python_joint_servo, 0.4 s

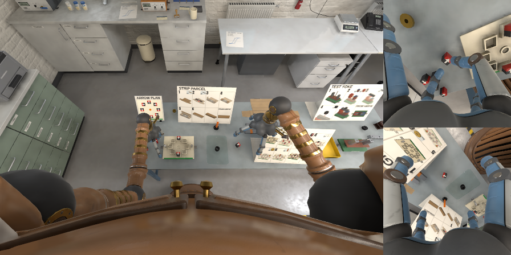R joints -83 -41 72 123 40 -104 -63, 461 -365 296, 0 0 -100, 0 100 0, 195, tips 0 -110 179, 109 0 179, 0 109 179, -109 0 179. L joints -15 -1 19 88 0 -87 109, 529 268 67, 0 0 -100, 38 -92 0, 31, tips 0 25 178, 143 0 160, 0 -25 179, -144 0 159. Torso joints 741. Base. Head 0 63. Camera 98 -2 1105, 45 0 -89, 0 -100 0
right.servo_j([-1.444, -0.719, 1.255, 2.143, 0.700, -1.808, -1.092])
right.gripper.move(0.195)
right.move_thumb(0.000, -0.110, 0.179)
right.move_index(0.109, 0.000, 0.179)
right.move_middle(0.000, 0.109, 0.179)
right.move_ring(-0.109, 0.000, 0.179)
left.servo_j([-0.270, -0.013, 0.330, 1.537, 0.006, -1.523, 1.904])
left.gripper.move(0.031)
left.move_thumb(0.000, 0.025, 0.178)
left.move_index(0.143, 0.000, 0.160)
left.move_middle(0.000, -0.025, 0.179)
left.move_ring(-0.144, 0.000, 0.159)
torso.move(0.741)
base.move(0.000, 0.000, 0.000)
head.move(-0.001, 1.100)

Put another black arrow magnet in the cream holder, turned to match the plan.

left.servo_j([-0.270, -0.010, 0.330, 1.525, 0.004, -1.517, 1.907])
left.move_index(0.146, 0.000, 0.158)
left.move_middle(0.000, -0.026, 0.179)
left.move_ring(-0.147, 0.000, 0.157)
base.move(0.000, 0.000, -0.001)
